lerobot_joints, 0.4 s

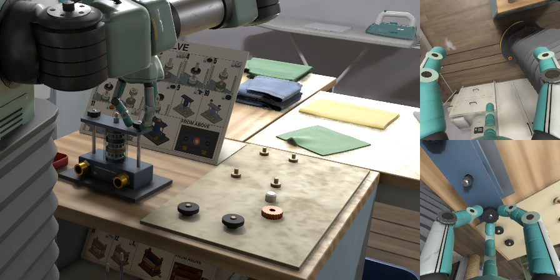R joints 103 40 -109 105 -111 92 -63, 490 -199 1019, 0 0 -100, 15 -99 0, 27, tips 0 -22 147, 19 11 147, -17 10 147. L joints 111 60 -84 126 -113 130 -67, 360 276 1176, 0 0 -100, 0 -100 0, 142, tips 0 82 147, 71 -41 147, -71 -41 147. Torso joints 433. Base. Camera -762 -519 1429, 94 12 -33, 15 -99 7
{"right_j1.pos": 102.8, "right_j2.pos": 39.5, "right_j3.pos": -109.0, "right_j4.pos": 104.8, "right_j5.pos": -110.8, "right_j6.pos": 92.2, "right_j7.pos": -62.9, "right_grip.pos": 19, "right_thumb_x.pos": 0.0, "right_thumb_y.pos": -22.1, "right_thumb_z.pos": 147.1, "right_index_x.pos": 18.8, "right_index_y.pos": 11.2, "right_index_z.pos": 147.1, "right_middle_x.pos": -17.4, "right_middle_y.pos": 10.1, "right_middle_z.pos": 147.1, "left_j1.pos": 111.5, "left_j2.pos": 59.5, "left_j3.pos": -83.7, "left_j4.pos": 125.7, "left_j5.pos": -113.1, "left_j6.pos": 129.6, "left_j7.pos": -67.2, "left_grip.pos": 100, "left_thumb_x.pos": 0.0, "left_thumb_y.pos": 82.0, "left_thumb_z.pos": 146.6, "left_index_x.pos": 71.1, "left_index_y.pos": -41.0, "left_index_z.pos": 146.5, "left_middle_x.pos": -71.1, "left_middle_y.pos": -41.0, "left_middle_z.pos": 146.5, "t1.pos": 433.4, "forward.pos": 0.0, "left.pos": 0.0, "turn_left.pos": 0.0}

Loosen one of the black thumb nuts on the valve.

{"right_j1.pos": 104.4, "right_j2.pos": 39.0, "right_j3.pos": -111.6, "right_j4.pos": 104.6, "right_j5.pos": -108.8, "right_j6.pos": 89.8, "right_j7.pos": -90.4, "right_grip.pos": 6, "right_thumb_x.pos": 0.0, "right_thumb_y.pos": -7.3, "right_thumb_z.pos": 140.9, "right_index_x.pos": 4.2, "right_index_y.pos": 1.9, "right_index_z.pos": 139.0, "right_middle_x.pos": -2.0, "right_middle_y.pos": 1.2, "right_middle_z.pos": 139.1, "left_j1.pos": 111.5, "left_j2.pos": 59.5, "left_j3.pos": -83.7, "left_j4.pos": 125.7, "left_j5.pos": -113.1, "left_j6.pos": 129.6, "left_j7.pos": -67.2, "left_grip.pos": 100, "left_thumb_x.pos": 0.0, "left_thumb_y.pos": 82.0, "left_thumb_z.pos": 146.6, "left_index_x.pos": 71.1, "left_index_y.pos": -41.1, "left_index_z.pos": 146.5, "left_middle_x.pos": -71.1, "left_middle_y.pos": -41.0, "left_middle_z.pos": 146.5, "t1.pos": 433.4, "forward.pos": 0.1, "left.pos": 0.2, "turn_left.pos": 0.0}
